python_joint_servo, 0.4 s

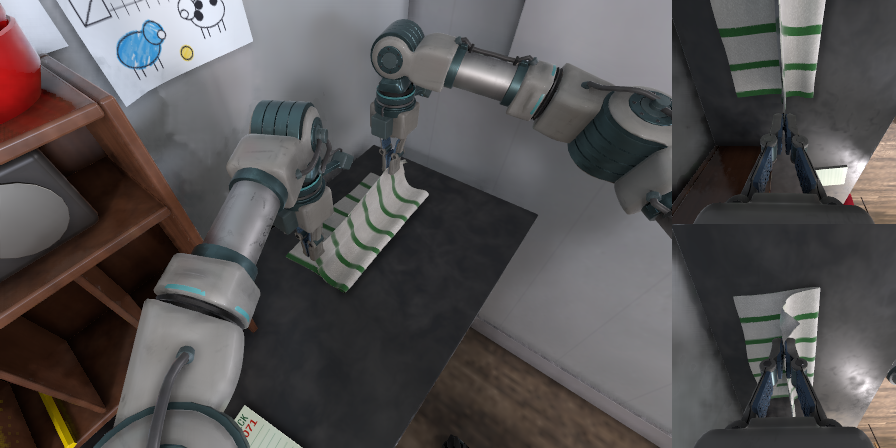R joints 120 30 -98 54 102 -100 -76, 669 -277 930, -1 0 -100, -99 -17 1, 2. L joints 122 0 -97 53 -71 96 -27, 609 -36 932, -1 0 -100, -99 -17 1, 2. Torso joints 181. Camera 320 113 1358, 54 -37 -76, -64 -77 -8
right.servo_j([2.099, 0.519, -1.704, 0.941, 1.773, -1.740, -1.321])
right.gripper.move(0.002)
left.servo_j([2.126, -0.001, -1.691, 0.933, -1.232, 1.668, -0.472])
left.gripper.move(0.002)
torso.move(0.181)

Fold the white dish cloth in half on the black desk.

right.servo_j([2.086, 0.505, -1.703, 0.915, 1.763, -1.726, -1.335])
right.gripper.move(0.004)
left.servo_j([2.117, -0.007, -1.700, 0.921, -1.246, 1.658, -0.482])
left.gripper.move(0.003)
